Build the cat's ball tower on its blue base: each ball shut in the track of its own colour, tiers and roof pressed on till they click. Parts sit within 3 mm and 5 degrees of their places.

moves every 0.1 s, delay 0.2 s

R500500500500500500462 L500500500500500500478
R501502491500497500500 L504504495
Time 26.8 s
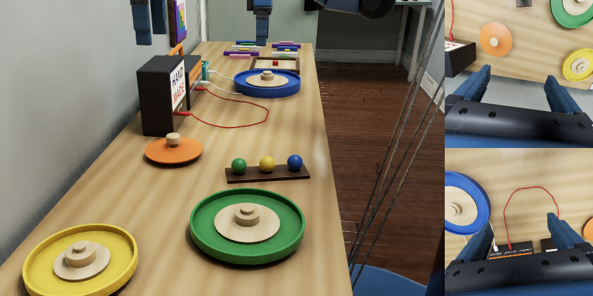C526 R528568566500600500485500401094e595535531 L464544465500600500485500401094e535510438

R503506478500494500500 L511511487500499500500
R505509465500491500500 L518520479500498500500
R507511455500490500500 L524527472500498500500
R508514450500489500500 L527530469500498500500
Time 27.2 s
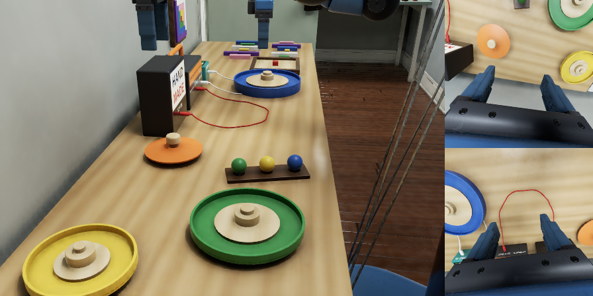C526 R528570559500600500491500400064e598535529 L467547462500600500486500401073e537512437

R507515450500489500500 L527531469500498500500
R506516450499489500500 L527531470500498500500
R505516450499489500500 L527531470500498500500
R504516450499489500500 L526531470500498500500
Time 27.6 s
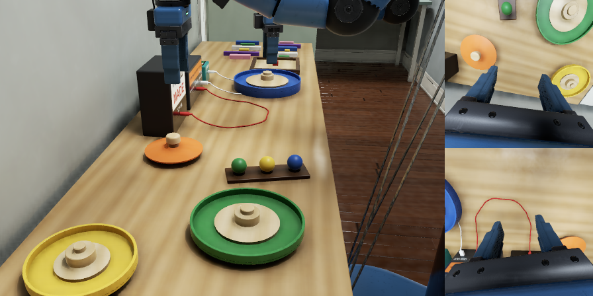C526 R532576537500600501508501400056e607536523 L478561448500600500489500401072e550523429

R504516450499488500500 L526532469499498500500
R506516450499488500500 L528532469499497500500
R506516450499488501500 L529531470
R506516449499488500500 L528530470500498500500
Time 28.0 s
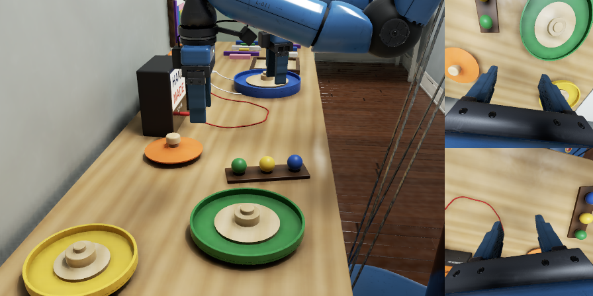C526 R534583516500600501526501403056e612537522 L490575435500600500492500400072e565531421

R506516447499489500500 L527530470500498500500
R504516447499489500500 L526531471500498500500
R504517448499489500500 L525533472500498500500
R505518449499489500500 L520531477
